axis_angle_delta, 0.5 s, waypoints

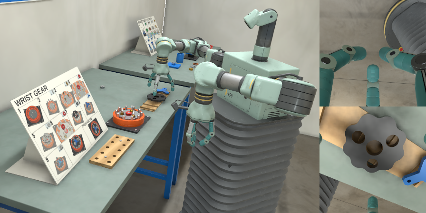R 202 -497 69, 0 0 -100, -69 -72 0, 141, tips 0 -78 147, 68 39 147, -67 39 147. L 409 165 140, 0 0 -100, -16 -99 0, 21, tips 0 18 146, 16 -9 147, -16 -9 147. Base. Camera 1030 954 676, -46 -80 -39, -88 46 11

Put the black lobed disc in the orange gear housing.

right position: -0.3 0.4 -4.6; rotation: 0.00 0.19 -0.98 0.4; gripper: 14.1; thumb: 0.0 0.0 -0.1; index: 0.0 0.0 0.0; middle: -0.1 0.1 0.0
left position: 0.0 0.0 0.0; gripper: 2.1; thumb: 0.0 0.0 0.0; index: 0.0 0.0 0.0; middle: -0.1 0.0 0.0
base: 0.0 0.0 0.0
